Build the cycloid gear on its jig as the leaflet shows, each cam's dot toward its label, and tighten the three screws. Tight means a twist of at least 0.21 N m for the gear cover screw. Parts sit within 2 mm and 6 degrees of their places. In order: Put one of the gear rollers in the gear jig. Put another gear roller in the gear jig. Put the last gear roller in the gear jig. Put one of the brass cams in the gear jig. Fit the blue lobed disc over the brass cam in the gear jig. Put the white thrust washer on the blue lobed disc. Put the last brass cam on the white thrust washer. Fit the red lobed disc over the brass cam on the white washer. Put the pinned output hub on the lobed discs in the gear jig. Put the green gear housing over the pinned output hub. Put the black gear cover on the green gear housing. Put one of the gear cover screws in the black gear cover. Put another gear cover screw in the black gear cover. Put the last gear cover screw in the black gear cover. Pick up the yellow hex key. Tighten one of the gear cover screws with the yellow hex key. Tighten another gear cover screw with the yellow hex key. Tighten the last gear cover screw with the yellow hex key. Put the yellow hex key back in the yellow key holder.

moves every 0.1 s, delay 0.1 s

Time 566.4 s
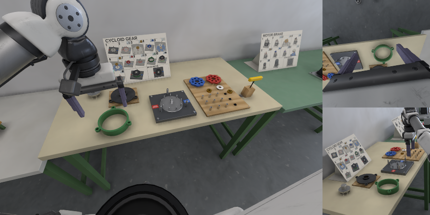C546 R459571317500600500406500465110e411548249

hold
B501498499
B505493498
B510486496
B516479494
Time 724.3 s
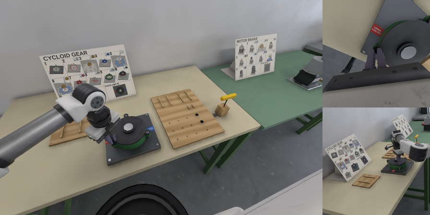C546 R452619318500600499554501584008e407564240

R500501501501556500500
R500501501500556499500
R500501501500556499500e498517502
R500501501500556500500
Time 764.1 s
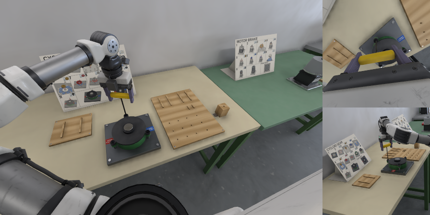C546 R459596354500600500600500500084e416546275

R500499500500441501500e500500500
R500500500500441501500e499505502
R500500500500441500500
R500500500500441500500e499501500
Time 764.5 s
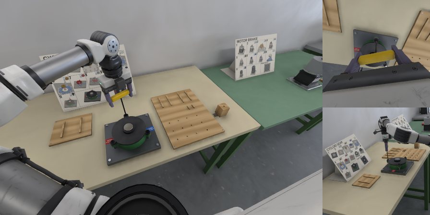C546 R459596354500600500565500576084e417546274

R500501500500441500500e500500500
R500504500500445500500e498507502
R499505500500465500500e497509502
R500505500500491500500e497509502
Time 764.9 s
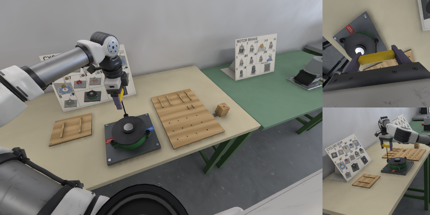C546 R459597354500600500485500599084e416546274

R500504500500521500500e497511503
R500502500500543500500e498508502
R500502501500554500500
R500502501500556500500
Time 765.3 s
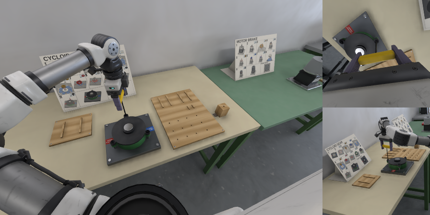C546 R459598354500600500505500600084e415550275

R500502501500557499500
R500502501500557499500
R500502500501557499500e498507500
R500502500501557499500e499501498
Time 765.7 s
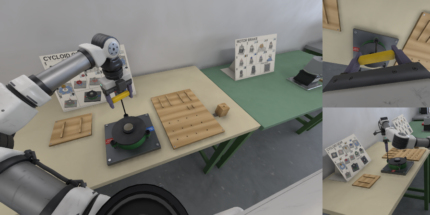C546 R459598354500600499577501564084e414556278

R500502501500557499500
R500502501500557500500e500502501
R500502500500557500500e500498498
R500502500501557499500
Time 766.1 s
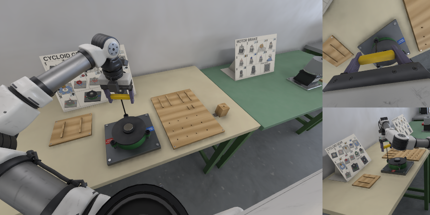C546 R459598354500600499599500487084e414556278

R500502500500557499500e500497498
R500502501500557500500
R501502500500557500500
R500502500500556500500e500499499
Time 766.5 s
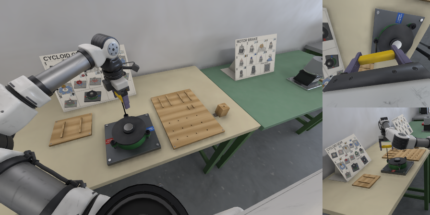C546 R459598354500600500558500418084e414556277

R500502501500556499500e500497498
R500502500500557499500e500502501
R500502500500557500500e500498499
R500502500500556500500
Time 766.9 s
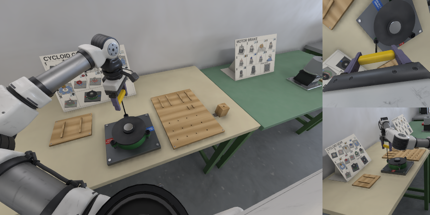C546 R459598354500600500479500402084e414557277

R500502500500556500500e499504500
R500502501500557500500e501498500
R500502501500557500500
R500502500500556500500
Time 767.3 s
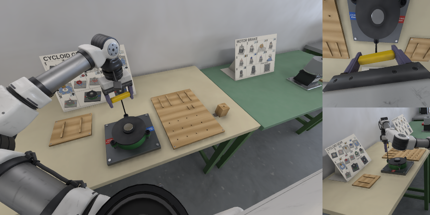C546 R459598354500600500414500449084e414556277

R500502501500556500500
R500502501500553500500
R500502501500534500500
hold
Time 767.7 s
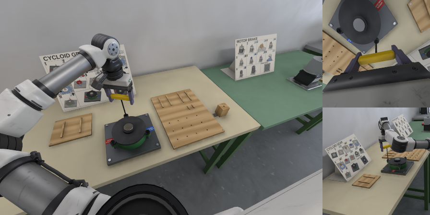C546 R459598354500600500404500527084e414561279

hold
hold
R500499500501494499500
R500496500501484500500e500492496
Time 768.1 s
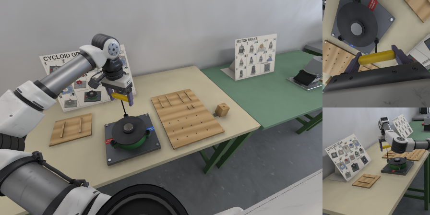C546 R459598354500600500407500537084e413562279

R500494500500466500500e502484496
R500495500500450500500
R500498500500442500500
R500500500500441500500
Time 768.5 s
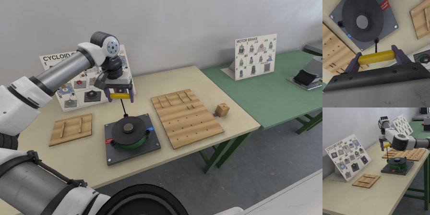C546 R459597354500600500400500491084e414557278

R500500500500441500500
R500500500500441500500
R500499500500441500500
R500500500501441500500
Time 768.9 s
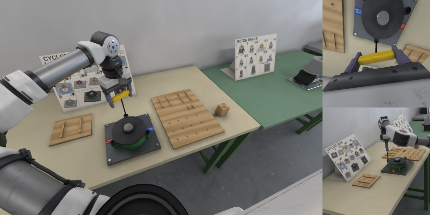C546 R459597354500600500442500418084e415550276

R500500500501441500500e501495497
R500500500500441500500
R500500501500441500500e499502500
R500499500500441500500e500500500
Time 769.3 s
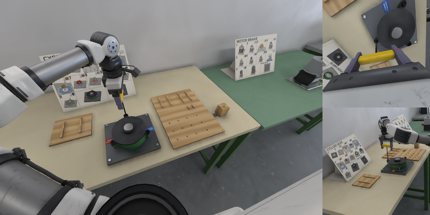C546 R459597354500600500525500403084e417545274

R501500500500441500500e498505501
R500500500500441500500e500500500
R500500500500441500500e499504501
R500500500500441500500e500499499
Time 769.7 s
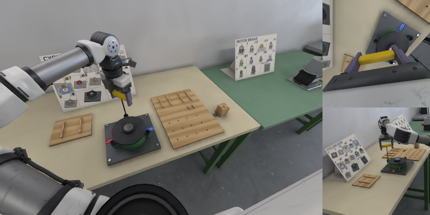C546 R459597354500600500590500457084e417546274

R500500500500441500500e500501501
R500500500500441501500e501497500
R500500500500441500500e499503501
R500500500500441500500e500500500
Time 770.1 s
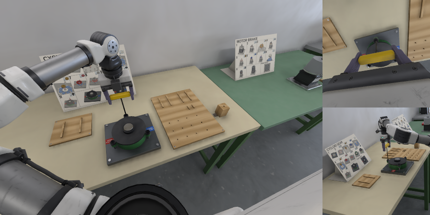C546 R459597355500600500591500542084e417546274

R500500500500440500500e501498500
R500500500500440501500e500499499
R500501500500441500500e501498500
R500503500500445500500e498505500
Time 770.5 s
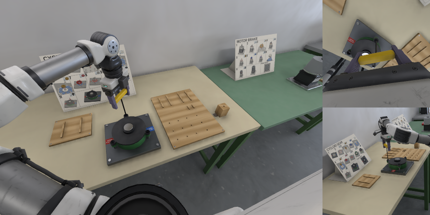C546 R459597354500600500526500597084e416546274

R499504500500465500500
R500505500500491500500
R500505500500521500500
R500502500500543500500
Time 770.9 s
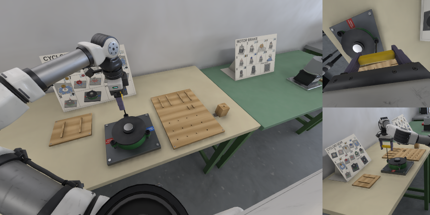C546 R459598354500600500476500597084e416547275

R500502501500554499500e496514503
R500502501500557499500
R500502500500557500500
R500502500501557500500
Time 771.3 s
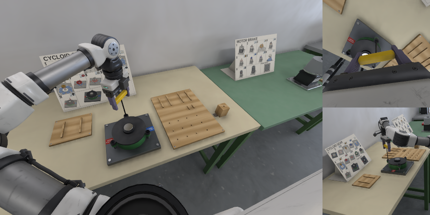C546 R459598354500600500545500589084e415552276

R500502500500557499500
R500502501500557499500e499503500
R500502501500557499500
R500502500500557500500e499502499
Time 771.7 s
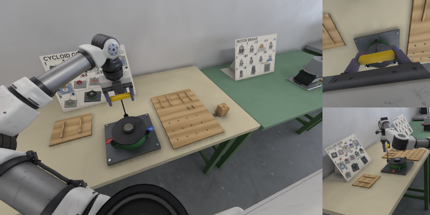C546 R459598354500600500596500528084e414556277

R500502500500557500500e500496497
R500502500500557499500
R500502500500557499500e499505501
R500502501500557500500e500498499
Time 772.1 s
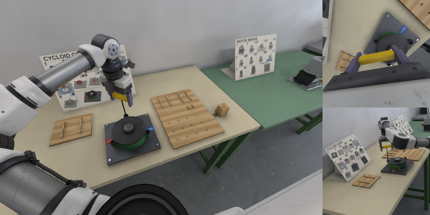C546 R459598354500600500586500448084e414556277

R501502500500557500500
R500502500500556500500e500499499
R500502500500557499500e500498498
R500502500500557499500
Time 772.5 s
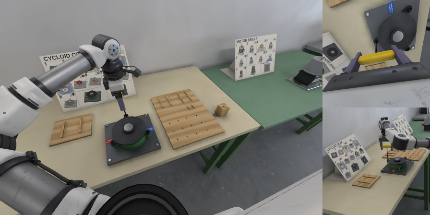C546 R459599354499600500520500402084e414556277

R500502500500557500500e500502501
R500502501500557500500e501497500
R500502500500556500500
R500502500500556500500e500502501
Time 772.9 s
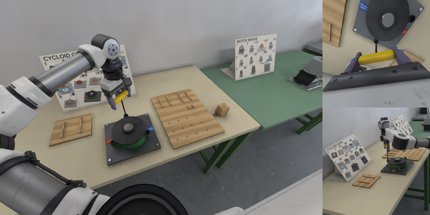C546 R459598354500600500442500419084e414556277

R500502500500557500500e500498499
R500502501500557500500
R500502501500557500500
R500502501500553500500
